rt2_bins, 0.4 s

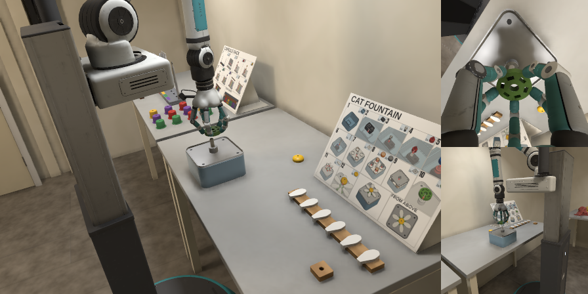R 330 86 178, 0 0 -100, 96 -29 0, 54, tips 0 -34 147, 32 -10 146, 20 28 146, -21 29 146, -34 -11 146. Base. Camera -122 -983 686, 36 82 -45, 87 -46 -14

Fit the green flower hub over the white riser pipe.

0 123 129 120 128 128 128 191 128 128 128 128 128 128 128 128 128 128 128 128 128 128 127 128 128 128
